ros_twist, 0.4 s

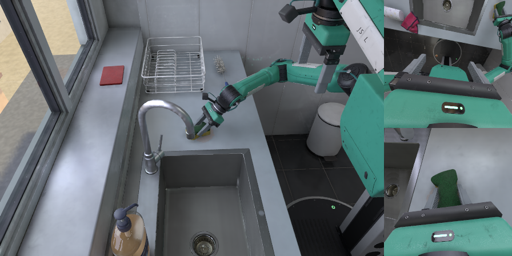R 662 -306 822, 67 20 -71, 29 -96 0, 46. L 420 62 1346, 0 0 -100, 0 -100 0, 110. Camera 702 607 1708, -1 -72 -69, -100 3 -2

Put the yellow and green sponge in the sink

right_twist: {linear: {x: -0.064, y: -0.062, z: 0.002}, angular: {x: 0.00, y: 0.00, z: 0.00}}
right_gripper: {position: 0.045}
left_twist: {linear: {x: 0.000, y: -0.004, z: 0.000}, angular: {x: 0.00, y: 0.00, z: 0.00}}
left_gripper: {position: 0.110}
